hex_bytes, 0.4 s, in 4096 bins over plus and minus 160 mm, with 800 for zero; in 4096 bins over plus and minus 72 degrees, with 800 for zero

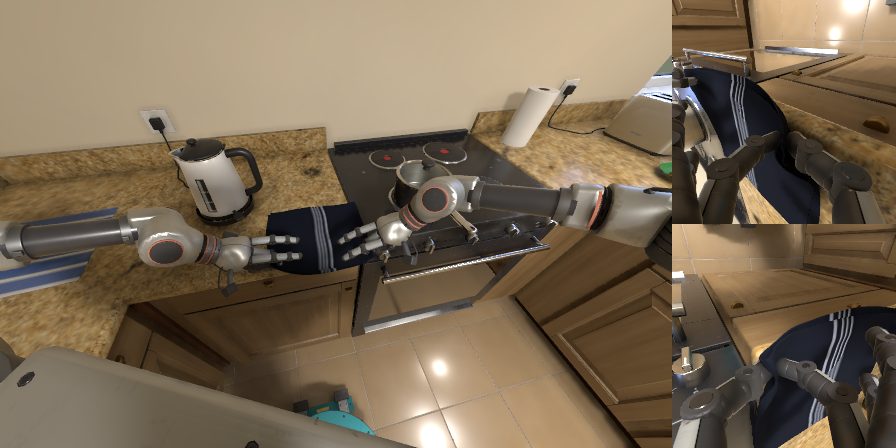R 85 482 366, -53 84 6, -82 -50 -29, 0, tips 0 -17 144, 23 77 145, 0 0 143, -23 77 145. L -157 481 324, 65 71 27, -73 69 -5, 0, tips 0 10 146, 23 -89 140, 0 -7 148, -23 -85 142. Base. Head 12 46. Camera 1428, 0 72 69, 100 0 0

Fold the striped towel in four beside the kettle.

73C9D558E76187384AFFF8008008008008008008008008008008008007966115767708237E0FFF80080080080084982D800800800800831810800800800800800
